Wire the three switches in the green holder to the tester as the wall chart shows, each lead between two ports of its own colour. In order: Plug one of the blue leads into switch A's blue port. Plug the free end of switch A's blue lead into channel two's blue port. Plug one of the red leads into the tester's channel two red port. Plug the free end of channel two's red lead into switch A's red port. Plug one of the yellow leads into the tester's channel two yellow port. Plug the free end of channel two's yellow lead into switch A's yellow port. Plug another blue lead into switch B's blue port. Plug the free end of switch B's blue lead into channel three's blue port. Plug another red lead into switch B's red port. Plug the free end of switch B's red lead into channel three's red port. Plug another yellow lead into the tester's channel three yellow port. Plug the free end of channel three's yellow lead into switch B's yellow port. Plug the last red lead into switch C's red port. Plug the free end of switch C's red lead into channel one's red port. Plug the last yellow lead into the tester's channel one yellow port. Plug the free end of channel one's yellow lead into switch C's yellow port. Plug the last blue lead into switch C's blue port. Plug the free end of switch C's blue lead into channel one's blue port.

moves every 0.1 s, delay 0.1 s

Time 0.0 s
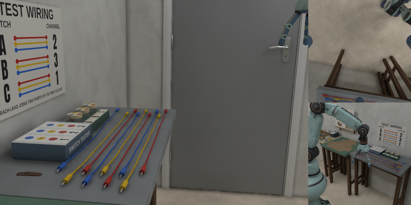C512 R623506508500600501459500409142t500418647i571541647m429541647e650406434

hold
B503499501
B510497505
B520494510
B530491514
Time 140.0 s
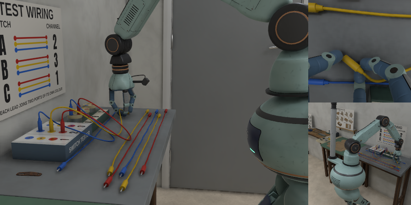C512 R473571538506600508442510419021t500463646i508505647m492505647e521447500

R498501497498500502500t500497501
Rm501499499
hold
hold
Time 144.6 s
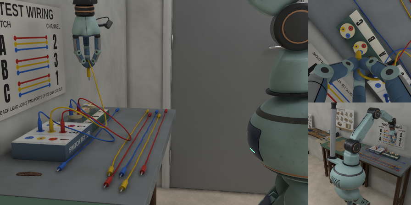C512 R445524507498599514528514405000t500490648i506503648m495502648e525432478

R486544479492495501500
R495539491496498501500
R499528497
R500514499
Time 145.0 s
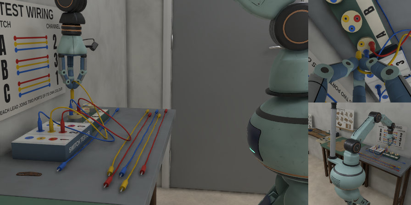C512 R437540496495600501537503407000t500490648i506503648m495502648e517442478

R501505500
hold
hold
hold
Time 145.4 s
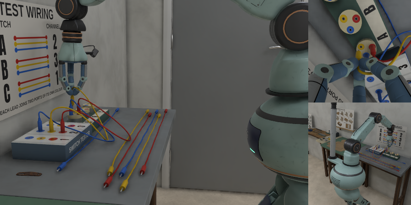C512 R437544496495600501537503407000t500490648i506503648m495502648e516443478

R500501500
R503503500
R505506500
R504506500
R502504500
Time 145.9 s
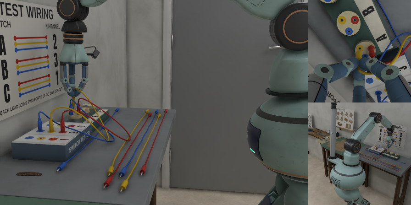C512 R438545496495600501537503407000t500490648i506503648m495502648e517443478

R500502500
hold
hold
hold
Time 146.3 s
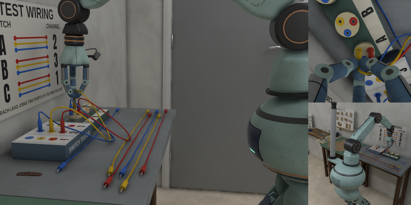C512 R438546496495600501537503407000t500490648i506503648m495502648e517443478

hold
R500501499
R499502499
R499503499
R500502499
R500502499
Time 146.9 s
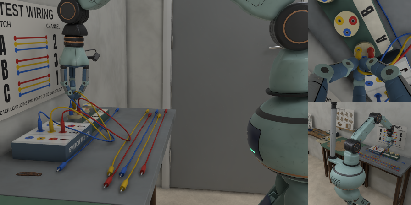C512 R438547496495600501537503407000t500490648i506503648m495502648e516443478

R500502499
R500503500
R500503500
R499504501
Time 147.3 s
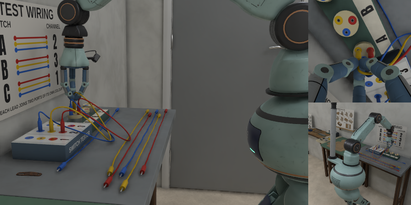C512 R438548496494600501537503407000t500490648i506503648m495502648e516444478

R499505501
R499507501
R500508501
R500511500
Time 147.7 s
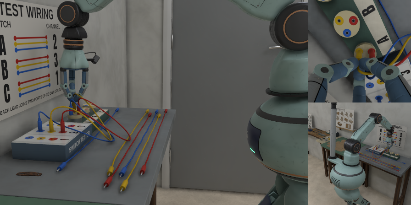C512 R438549496494600501537503407000t500490648i506503648m495502648e515445478

R500514500
hold
R501509501
hold
hold
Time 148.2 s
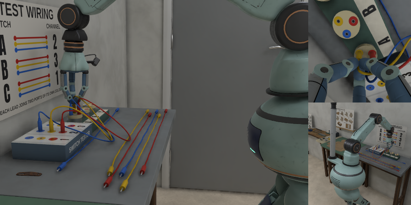C512 R438551496494600501537503407000t500490648i506503648m496502648e515446479

R499501500500500500500
hold
hold
hold
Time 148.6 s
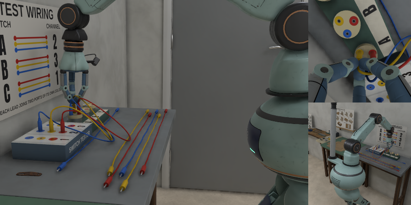C512 R437550496494600501537503407000t500490648i506503648m495502648e515445479

R500500500
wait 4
R500503500t500508496i490495494m509496494
R501508500t500501498i498500497m501501497
R502510500500500499500t500493498i508505498m491506498
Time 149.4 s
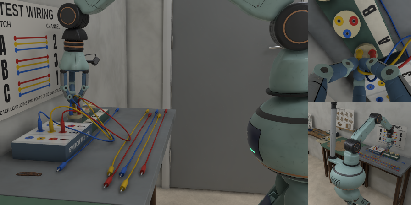C512 R437550496494600501537503407000t500490648i506503648m495502648e515445479

Rt500491499i511506499m488507499
Rt500490500i513507500m487508500
Ri507504501
Rt500498501i505504501m496503501
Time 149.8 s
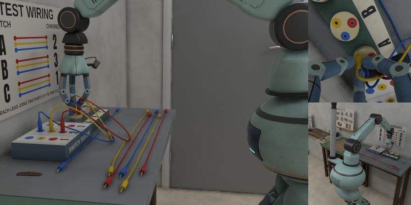C512 R438553496495600501537503407018t500481646i514507646m486508646e514446479

R500500499t500501500
Rt500501500
R500499499i501502500
R500495499
R500490499i500502500m500502501
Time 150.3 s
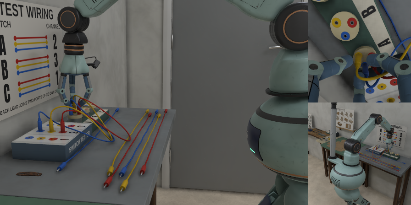C512 R438553496495600501537503407025t500480646i519510647m482509646e514446479

R501481500i499500500
R502469501i498499500m501500500
R510458507500503500500
R522452516500507499500
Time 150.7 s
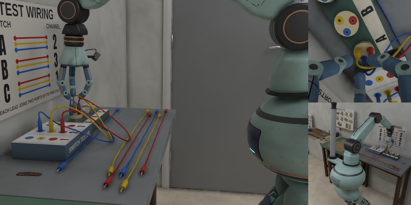C512 R438547496495600501537503407026t500480646i519511647m482511647e517442478

R536460526500510499500
R547478534500512498500
R553495539501513498500
R556504543501514498500
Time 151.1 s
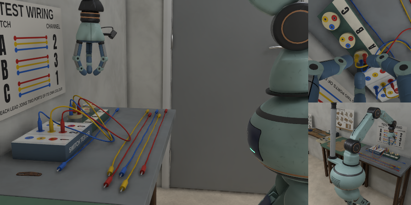C512 R453529506495600502524503403024t500480646i517510647m483511647e530428480

R555508544501513498500
R554510546501512498500
R551514544500511498500
R551521541501510498500
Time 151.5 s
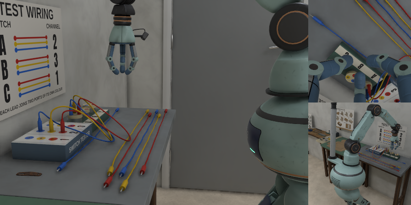C512 R477531525497600504505504400024t500480646i517510647m483510647e541421486

R547532536501509499500
R542543531501509499500
R532550524501507499500
R520551517501504499500
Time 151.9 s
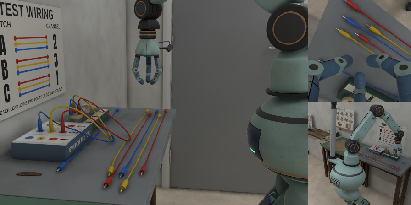C512 R497545541499600504490504401024t500480646i517510647m483510647e544422495

R510543510
R505531505
R502518502
hold
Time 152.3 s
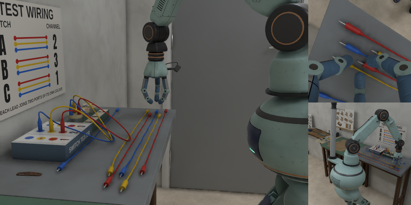C512 R503563546500600504487504401024t500480646i517510647m483510647e539431504

R500502500
R500500499500501500500
hold
hold
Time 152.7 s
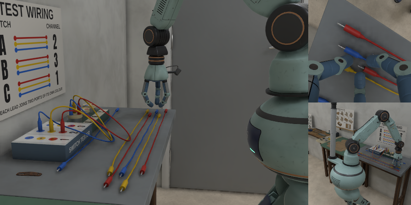C512 R503565547500600505486505401024t500480646i517510647m483510647e538432505

Rt500494499i496498500m504497500
hold
Rt500493500i496497500m504497500
Rt500491501i497498500m503498500
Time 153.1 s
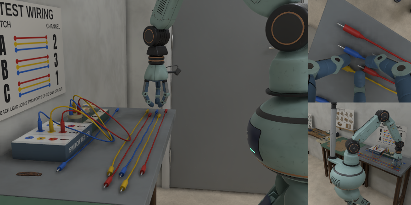C512 R503565546500600505486505401023t500475646i514509647m486508647e538432505

Rt500490501
Rt500490501
Rt500492500
hold
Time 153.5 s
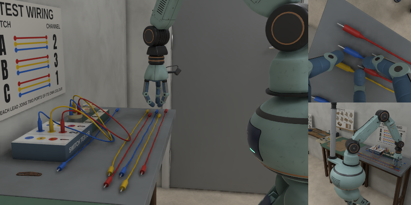C512 R503565546500600505486505401027t500464647i512507647m488507647e538432505

hold
hold
hold
R498509502500499500500
R497517503
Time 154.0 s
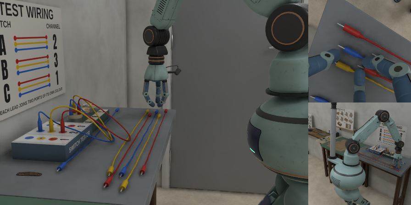C512 R503565547500600505486505401029t500460647i512507647m488507647e538432505

R498517502
R500512501
R501508500
R501504500
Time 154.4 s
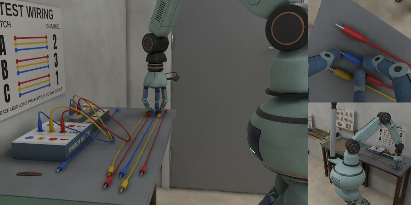C512 R503572547500600505487505401029t500460647i512507647m488507647e535437508

Rt500501500
hold
Rt500502500
Rt500502500
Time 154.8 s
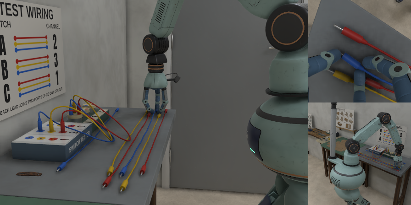C512 R503572547500600505487505401029t500461647i512507647m488507647e535437508

hold
Ri496498500m504498500
Rt500500499
Rt500499499i496498500m505497499
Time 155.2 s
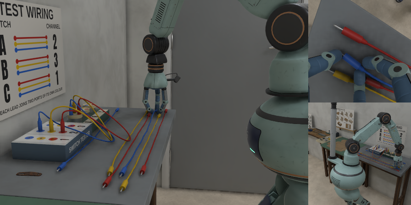C512 R503572547500600505487505401027t500462647i512507647m488507647e535437508

Rt500498500i497498500m505497499
Ri496497499m505497499
Ri495497499m506498499
Ri494497498m506498497
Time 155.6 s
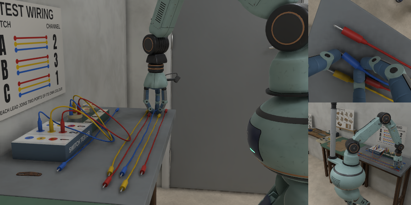C512 R503572547500600505487505401023t500460646i509504648m492504648e535437508

Ri493498497m507499496
R500501500i491498495m505501497
Rt500501500i495500497
Rt500502500i499500499m499501500
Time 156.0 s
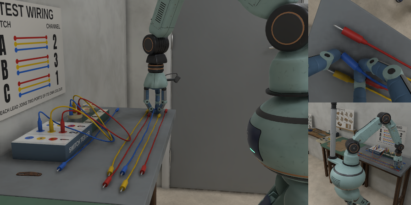C512 R503572547500600505487505401019t500460646i505503646m495503646e535437508

Rt500503500i501500500m499501500
Rt500503500i501500500m499500500
Rt500503500
R500500500502500499500
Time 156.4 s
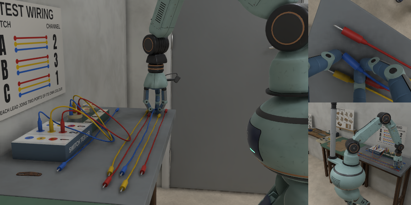C512 R503572547500600505487505401021t500462647i507504647m493504646e535437508

R500499499509500498500t500501500
R500498499515500498500t500500499i498499499
R500498499518500498500t500498499i498498499
R500498499518500498500t500497499i497497499
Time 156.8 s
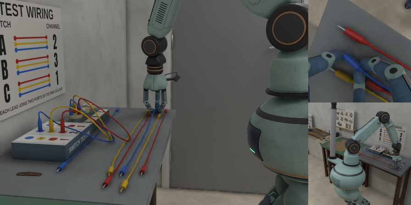C512 R503572548503598520487520403020t500462646i507505647m493504646e534436504

R499498498518500498500t500497500i499498500
R499498499518500497500i499500500
R499498499519500497500t500500501i500501500
R500498499524500497500t500501501
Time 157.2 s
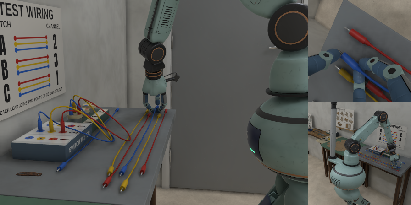C512 R503571547507589545489545411022t500459646i507503647m493504646e529436498

R499499499530500497500
R498500498533500496500t500501500
R498500498532500496500
R499499498520500498500
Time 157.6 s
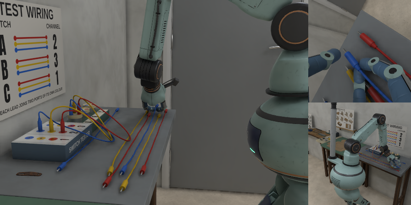C512 R503569547511563577492578438022t500460647i507504647m493504646e519444490

hold
R501500501502500500500
hold
hold
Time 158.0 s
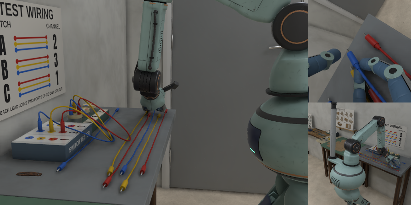C512 R503569548511553584493585448021t500460647i507504647m493504646e514451487

Rt500510500
R501500500t500511503
Rt500511502
Rt500513501
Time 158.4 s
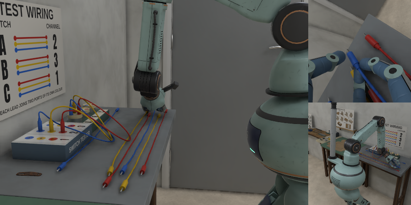C512 R503569548511552584493585448016t500469648i507504647m493504646e514451487

Rt500516498
hold
Rt500508498
Rt500508497i499499499m501500501
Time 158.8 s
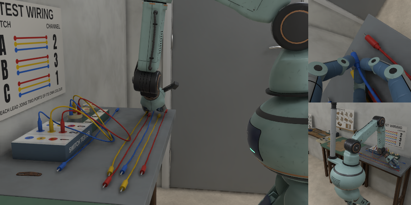C512 R503569548511552584493585448007t500484648i507505647m493504646e514451487

Rt500510496i499497498
Rt500510496i498496497m502499500
Ri497495497m503497499
Rt500502499i496494497m504496497
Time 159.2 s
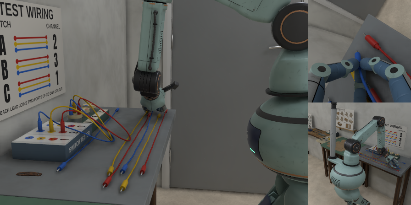C512 R503569548511552584493585448003t500491645i508505646m492506648e514451487

Rt500498501i495494498m505494496
Ri499500500m504497498
R500492500498499500500t500505497i492497495m510494494
R499480500494497499500t500512494i486494491m516491490
